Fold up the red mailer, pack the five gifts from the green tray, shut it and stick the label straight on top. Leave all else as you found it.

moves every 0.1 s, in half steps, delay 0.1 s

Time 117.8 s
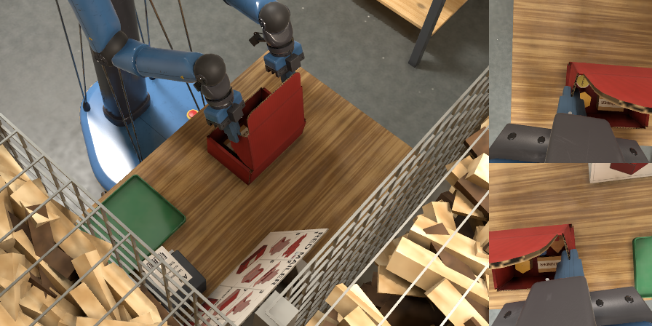C561 R507886486529593475438498422002e426860536 L542886526527593474428502430002e492859607

R492510518492526482500 L480510505482474494500
R486516518489520480500 L480516509478480487500
R482520518483512476500 L480520515476490481500
R477522519477506473500 L479524519475496477500
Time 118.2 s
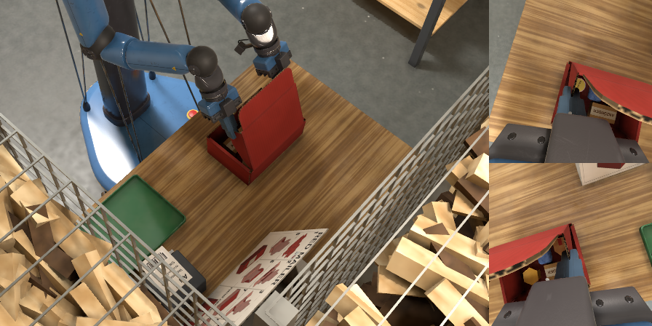C561 R505889490537586464425504433002e416862542 L538889526540586467441496419002e486861615

R480524517475502473500 L481526522475498475500
R482526514475500473500 L485528520475500475500
R482532510475502475500 L488530518475500475500
R482534508477502475500 L490532516475498475500
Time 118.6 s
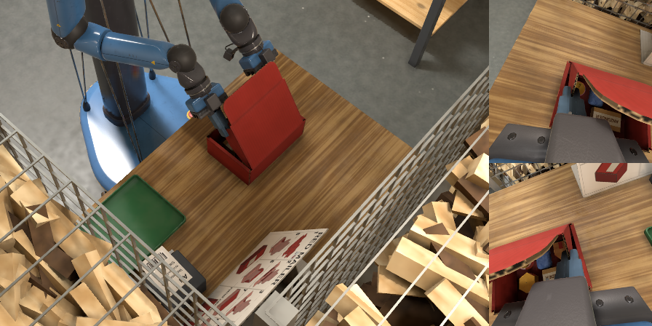C561 R501894494552568449426507433002e398861550 L534894530555569453440493420002e479862632

R484536506477502473500 L492534514475498475500
R488534508479502475500 L496532514477500477500
R492522506486502486500 L498522512484500488500
hold
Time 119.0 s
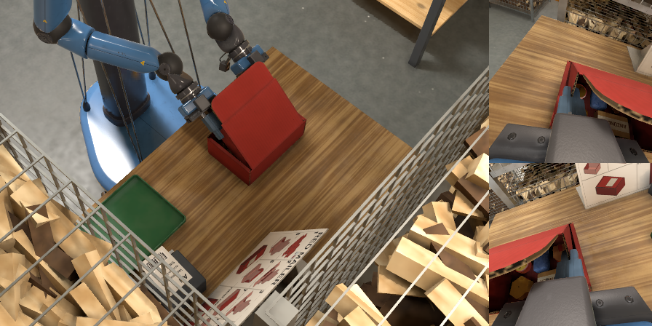C561 R499901496563548439428508431002e386859553 L532901532566549443438492422002e477860643

hold
L502502502
L502502502498498502514
L500500504498498502510
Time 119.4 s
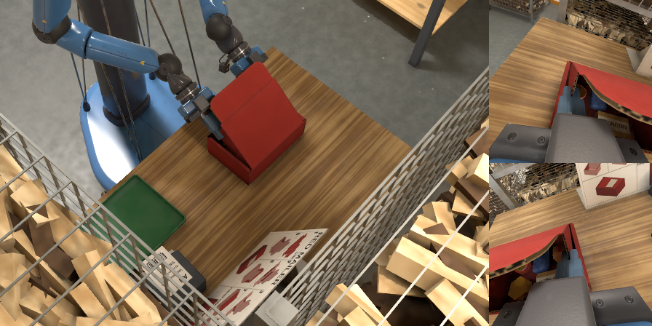C561 R499901496564547439428508431002e385859552 L532901532566548442438491422002e477860644

hold
L502500502498500500500
L502500500500502500524
R502500500500500498500 L500502500504504498500
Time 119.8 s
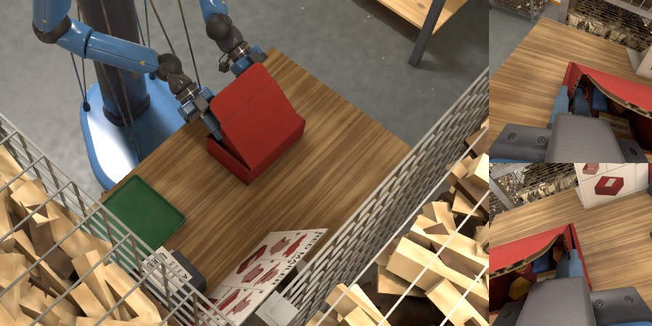C561 R499901496563548439427509432002e385859552 L532901533566547442439490422012e477860644

L498498506508506494538
L485482524516510498500
L475470541522512509500
L491478548513510524500
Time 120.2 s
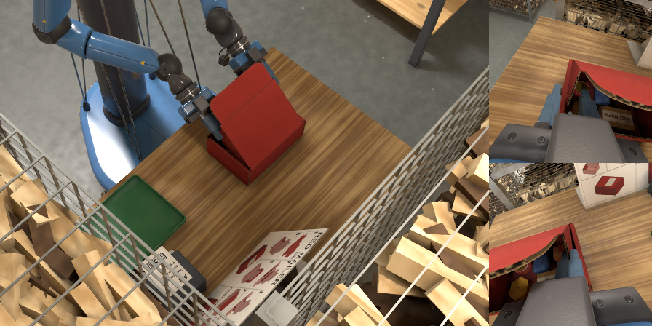C561 R499901496563548439427509432002e385859552 L530899536563553443434498425039e476860646

L517492548501508536500
L527496545495506542500
L521494529493506546500
L512492512491508552500
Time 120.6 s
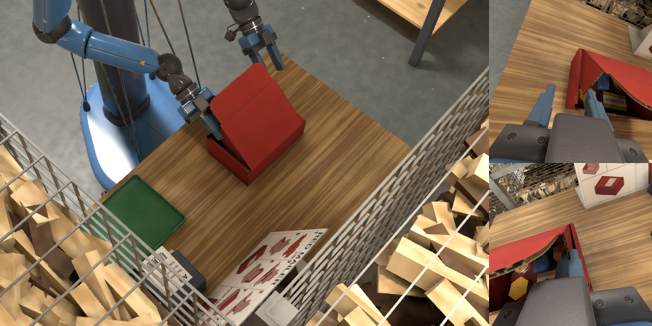C561 R499901496563548439427509432002e386859552 L533897547543568440433479429050e467858651

L506490502489510558500
L500488496488510564500
L496486496490510570500
L494484496490512572500
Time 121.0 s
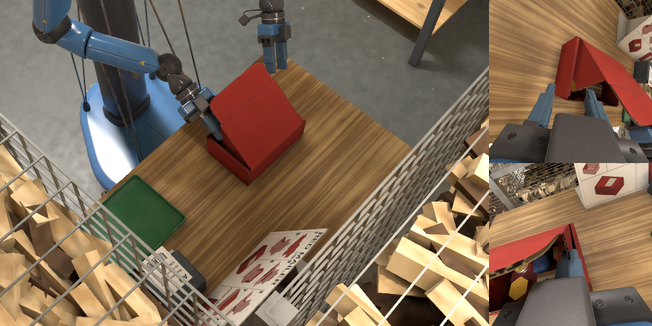C561 R499901496563548439427509432002e386859552 L534894547506573432446445437050e467860638

L492484496488512572500
L490482496490512572500
L490478496490512570500
L490476496490512570500
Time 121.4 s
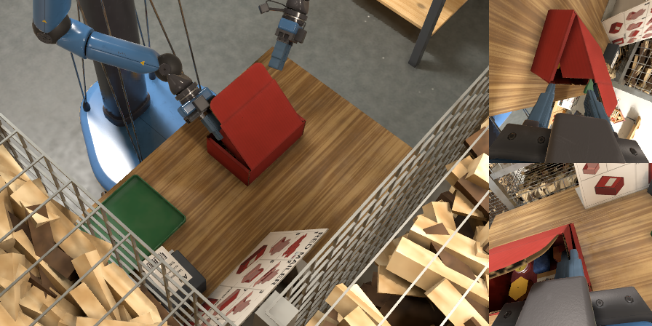C561 R499901496563548439427509432002e385859552 L533889547463557427478418447050e481862626

L488474496490512570500
L488472492490512570500
L490472490488510570500
L492472490488510570500
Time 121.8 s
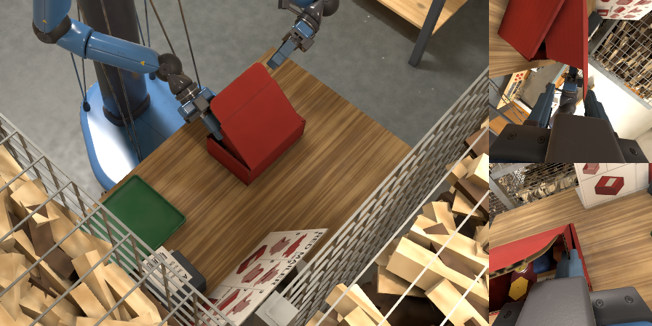C561 R499901496563548439427509432002e385859552 L531883545435522427520413455050e495861620

L494478492491510556500
L498488496497504528500
hold
L498500502500500500500
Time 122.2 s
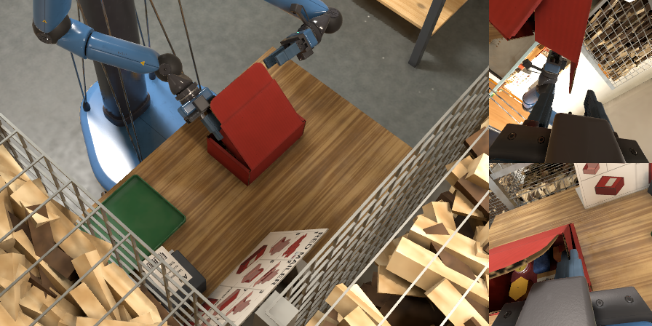C561 R499901496563548439427509432002e385859552 L531879544429495430546422458050e503859616

hold
hold
L484500482496506502492
L469498465492514506470
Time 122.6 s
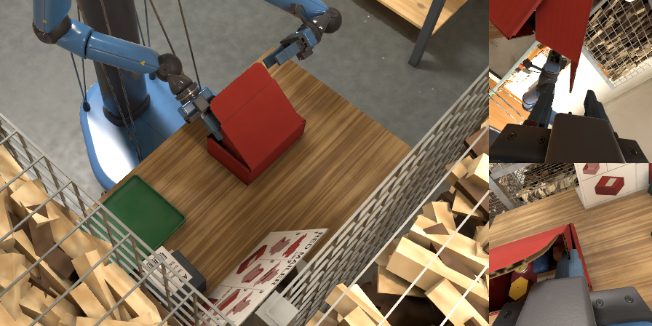C561 R499901496563547439427509432002e386859552 L530880544428495431546421458050e502859617

L467498465492516508500
L475498473494512508500
L486500486496506504500
hold
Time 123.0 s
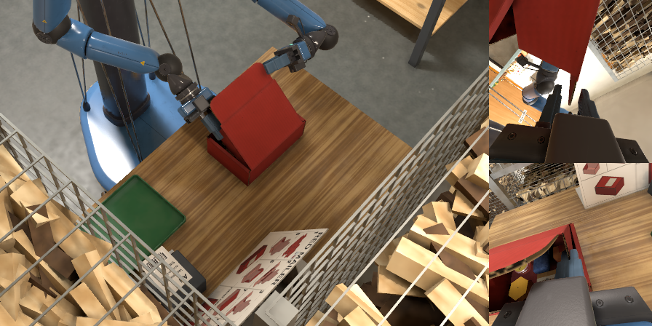C561 R499901496563548439427509432002e385859552 L524879537422487439546421458023e506857611

hold
L500498500500500500480
hold
hold
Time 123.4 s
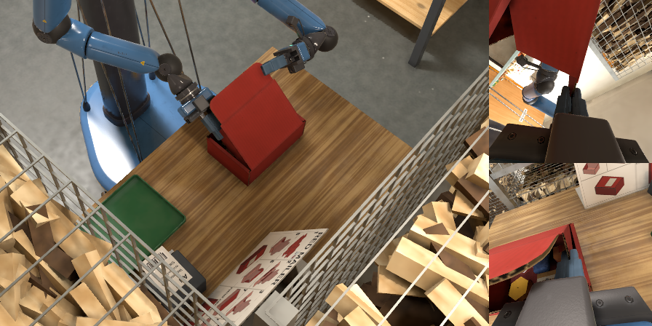C561 R499902496563547439427509432002e386859552 L524879536422486439546421459003e506857611

hold
R500498500500500500514
R500498500500500500510
hold
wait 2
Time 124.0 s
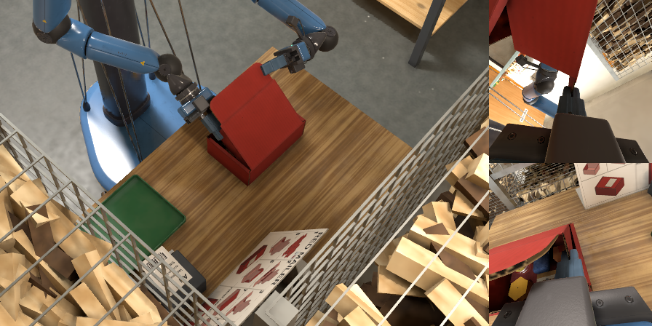C561 R499901496563547439428509432009e385859552 L524879536422487439545421459002e506857611

hold
R500500500500500500528
R500498500496496502500
R494494500494494508538
R476478513500492518500
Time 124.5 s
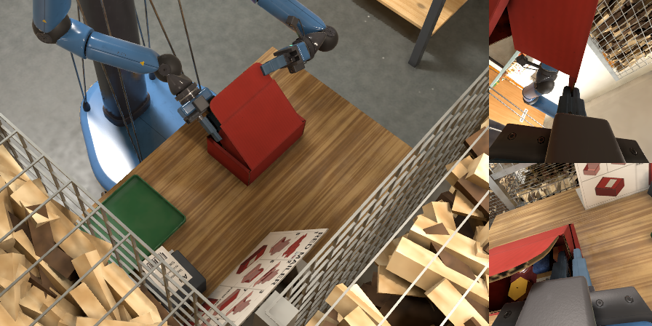C561 R499901496564547439428508431012e385859553 L524879536422487439545421458002e506857611

R457468527509488524500
R458482511520486519500
R464502485528488513500
R469508471532488509500
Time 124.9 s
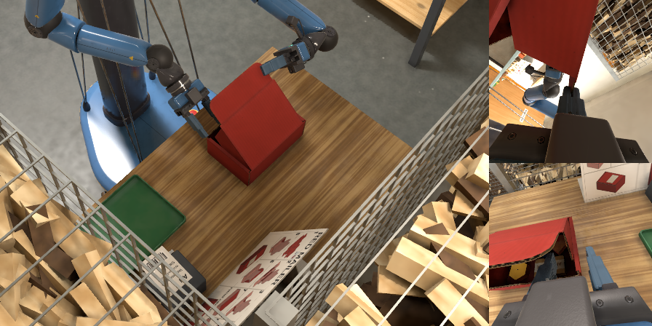C561 R491897498561559447434502425050e380857556 L524879536422487439545421458002e506857611

R473508471534488509500
R485510472534488509500
R501512470534486509500
R515514470534486509500
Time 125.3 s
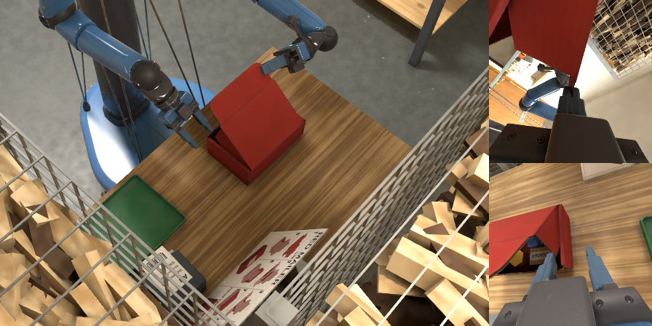C561 R486899492560574470440517422050e390858563 L524879537422487439545421458002e506857611

R523514471534488509500
R527514471534488509500
R527514471534488509500
R527512471534488509500
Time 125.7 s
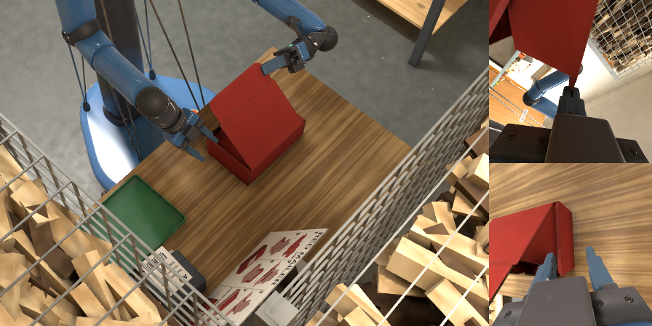C561 R490902486557582496446534423050e406862549 L524879537422487439545421458002e506857611

R529514473534488509500
R536522489528488509500
R544530507522492507500
R532528511512496502500
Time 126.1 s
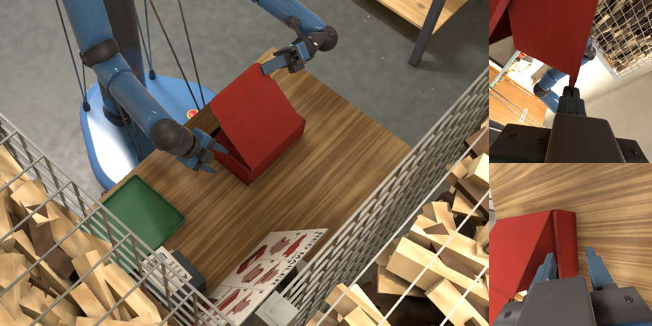C561 R497906481550584521451548428050e419860532 L524879536422487439545421458002e506857611

R512522506
R502522504
R500524502500500502500
R500518500
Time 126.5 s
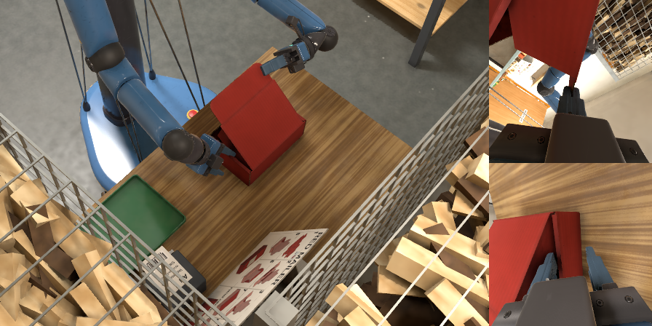C561 R501911483549583527451552430050e422859529 L524879537422487439545421458002e506857611

hold
L500500500
hold
L500500500498502500500
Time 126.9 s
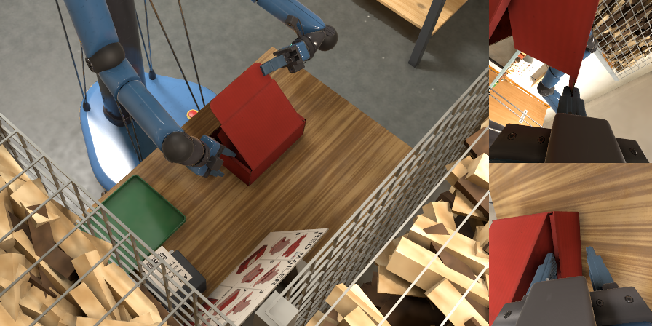C561 R501912483549582529452553430051e423859528 L524879537422487439545421458002e506857611

L500504502490502492500
L498508502481502479500
L496512502475502475500
L496512502475502473500
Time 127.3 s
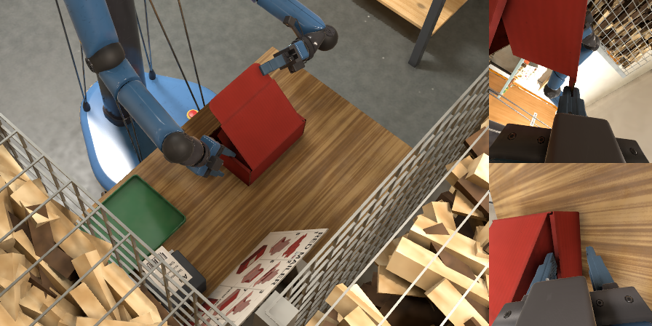C561 R501912483549582529452553430051e423859528 L523881537421490440536413466002e506857611

L498512500475502473500
L500512500473502473500
L500512498473502473500
L502512498473502473500
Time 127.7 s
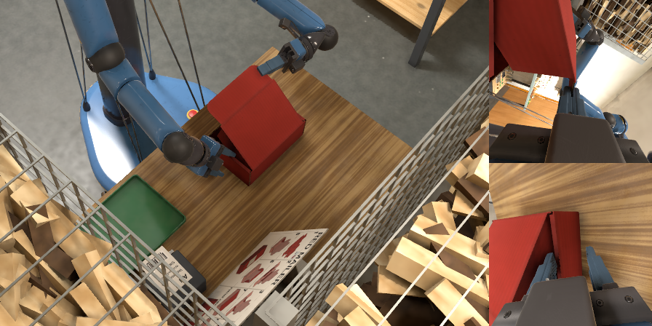C561 R501912483549582528452553430051e423859528 L522883538419496441517403484002e506857611

L502512496473502473500
L504512496473502473500
L504512494473502473500
L504514494473502471500
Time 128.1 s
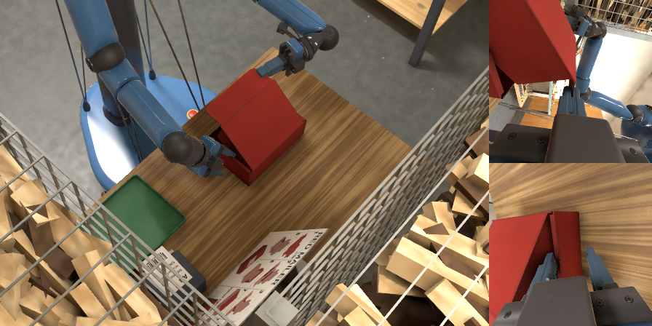C561 R501912483549582528452553430051e423859528 L522886538419501442497400503002e506857611

L504514492473500471500
L504514492475500473500
L504514492475500473500
L506514490475500473500
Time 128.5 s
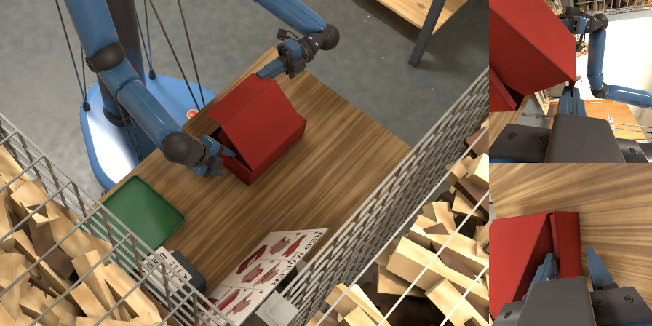C561 R501912483549582528452553430051e423859528 L522889538419507441476405522002e507857610

L506514490475500473500
L506516490475500473500
L506516490475500473500
L506516488475500473500
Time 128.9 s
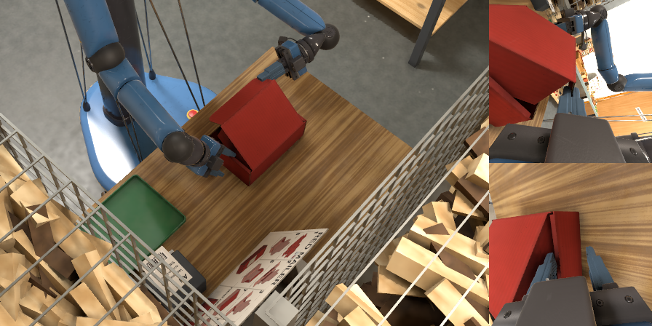C561 R501912483549582528452553430051e423859528 L523892537421512440458418539002e506857611

L508516488475500473500
L508516486475500473500
L508516488475500473500
L508518488477498473500
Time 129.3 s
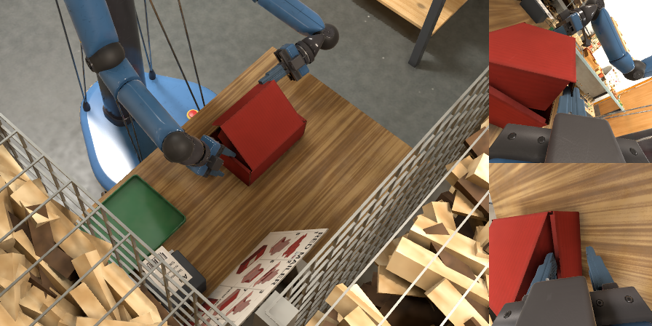C561 R501912482549582528451553430051e423859528 L524895536424517437442438553002e506857611

L506520490477498473500
L504524492475500473500
L498538496475500473500
L494546500477500475500
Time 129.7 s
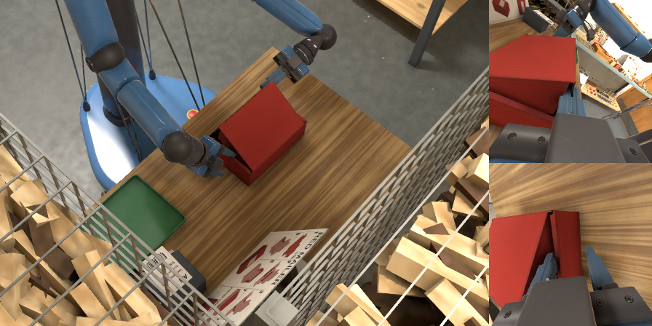C561 R501912482549582528451553430050e423859528 L525900536428520434432462563002e505857611

L494534500484500486500
hold
L500504496498500498500
hold
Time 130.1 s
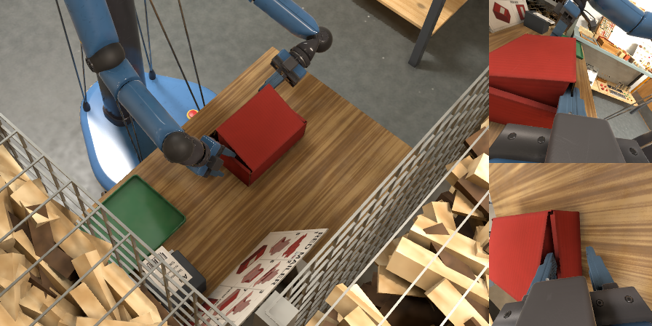C561 R501912482549582528451553430051e423859528 L524905536430521432429474565002e505857612

hold
L500502496500500500515
L500502496500500500506
hold
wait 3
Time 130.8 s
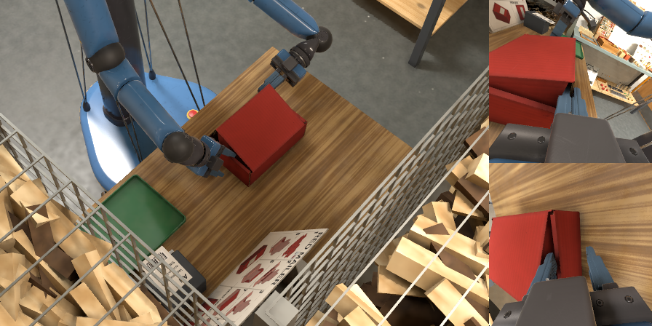C561 R501912482549582528451553430050e423859528 L524905536430521432429475565010e505858612

L502500496500500502504
L502498500502500504500
L504498506504500504500
L512496514504498504500
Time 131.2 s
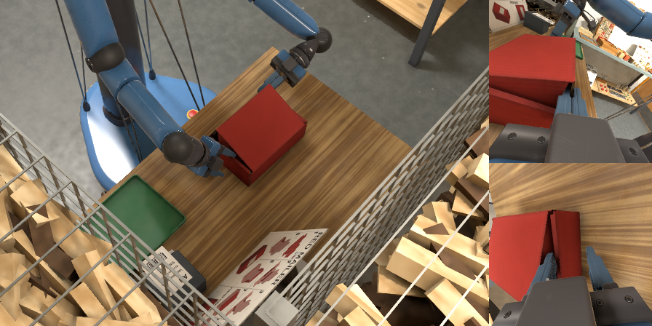C561 R501912482550582528452553431051e423859528 L524905536430520432429474565005e505857612

L519494521
L529492529
L537488533
L527492521
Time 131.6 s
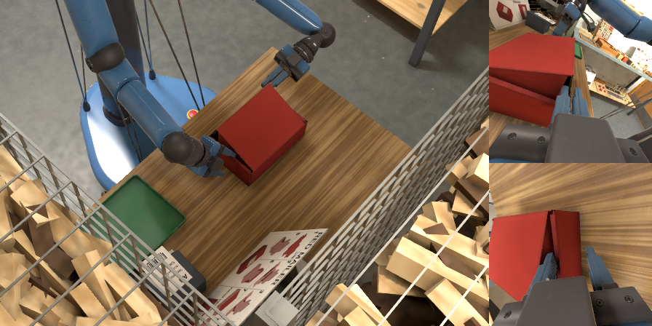C561 R501912482550582528452553431051e423859528 L528904541430520432429472564009e506857613

hold
hold
hold
hold
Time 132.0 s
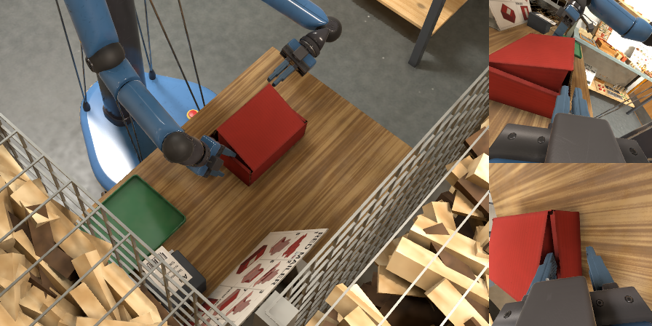C561 R501912482550582528452553430051e423859528 L531903544430520432429471564009e507857614

hold
L502500498
L504502496
hold
hold
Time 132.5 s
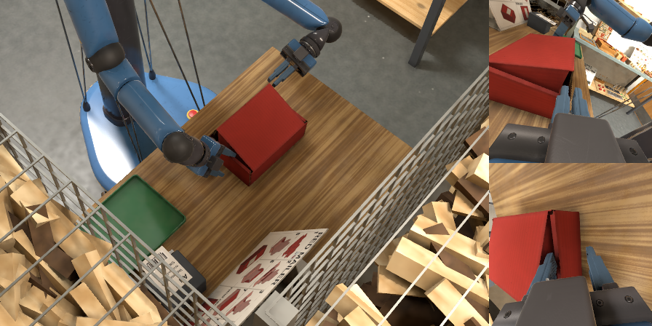C561 R501912482550582528452553430051e423859528 L531903544430520432429471564009e508857614

hold
R484494486496500504479 L506482504
R467474469496504502500 L512462504504498500500
R457454451500522492500 L510458492526482505500
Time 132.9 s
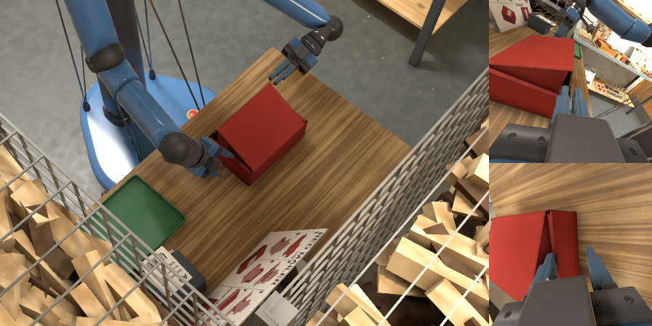C561 R499910480549583527451552430050e423859528 L532900544430521432429471564009e507857614

R447446443504540486500 L505460480546466509500
R440452438507552480500 L499462476554458509500
R438464436509558478500 L497466472556456509500
R442478434509562476500 L491476464556456511500
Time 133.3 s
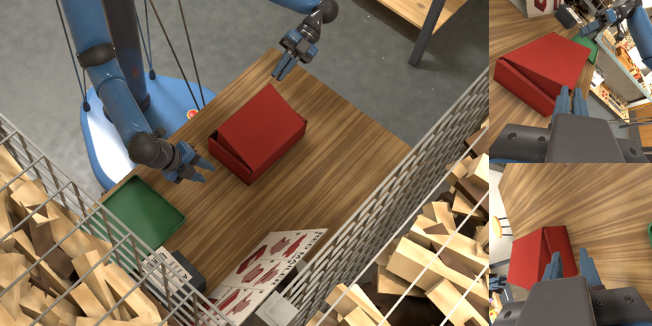C561 R488900467565575512438561451030e416860531 L533891540447542427419450530009e496860619

R446488431509562476500 L483488456556456511503
R442498424509562476500 L473498445556456511503
R434506422509562478500 L464506437556456511491
R428512426509562478500 L460506433556456511500
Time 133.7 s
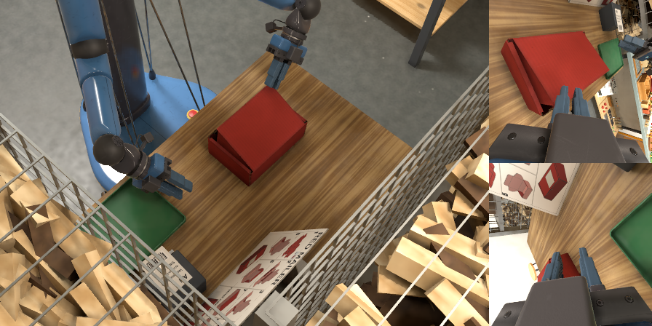C561 R475898451576562484436575486030e411862538 L528889529465568436422441479012e490861619

R424514428507560478505 L462506439552460509500
R422518430507556480500 L475520465532476507500
R424520430507556480500 L488536492
R428522428507556480500 L496540506500498502500
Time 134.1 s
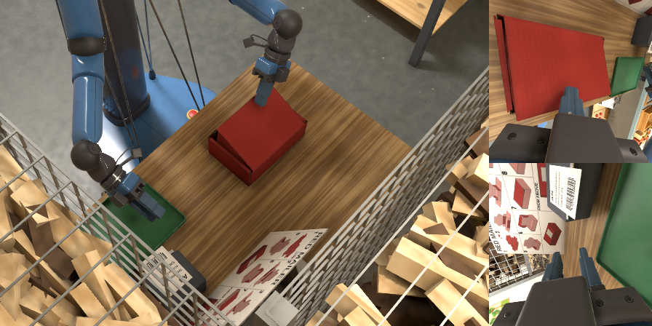C561 R458901435572552454450585518030e409862541 L521892518474584452435448445000e493860610

R434522434506552482500 L498536508
R459516459504532488500 L498534508
R486508486502512496500 L498532506
L500530506
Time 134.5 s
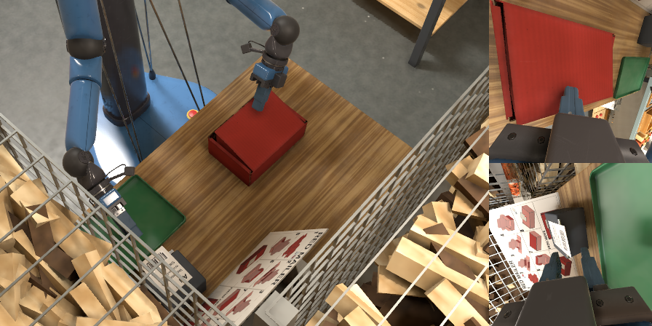C561 R447905423561547436468588534035e409862539 L520900519473583451435447445000e491860612

L500526504
L500524504
L498524504
L498524502
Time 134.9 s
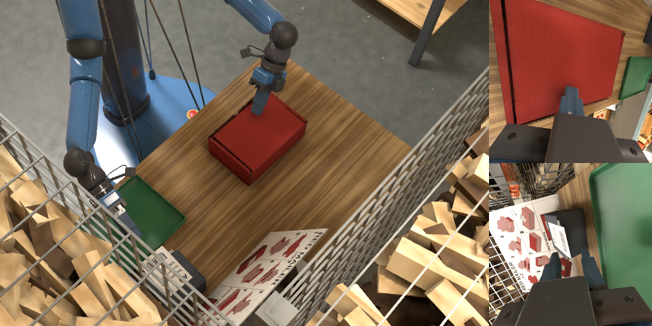C561 R447905423560547436468588534035e409862540 L520905519473583451435447445000e490860613

L500520502
L500512502
hold
hold
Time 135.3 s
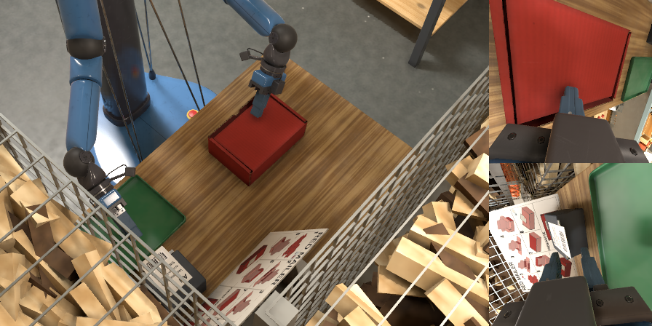C561 R447905423560547436468588534035e409862540 L520908520474583451435447445000e490861613

hold
hold
R502500500
R504500500
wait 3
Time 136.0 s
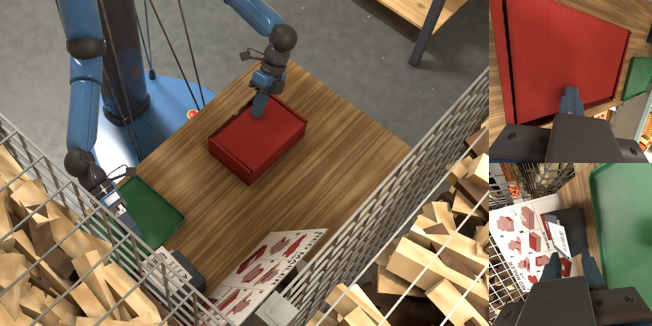C561 R447905423560547436467588534035e409862540 L520908520473583451435447445000e490861614

R521510479 L504484506502502498500
R539520457500498500500 L510466510502504498500
R541512453 L508472506
R533502463 L502490500
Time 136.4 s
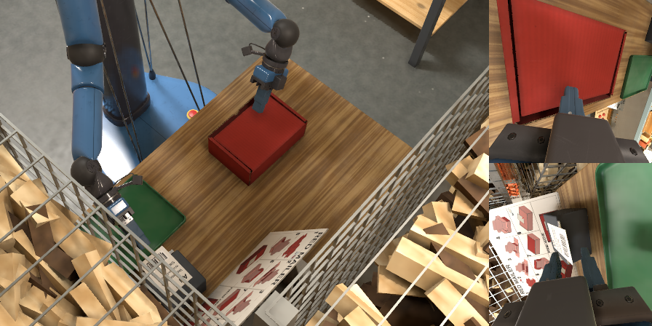C561 R453908417561547436467588534035e410861534 L521904521473584452434448446000e490861614

R523498475
R514498482
R508498492 L500498502
R502498496
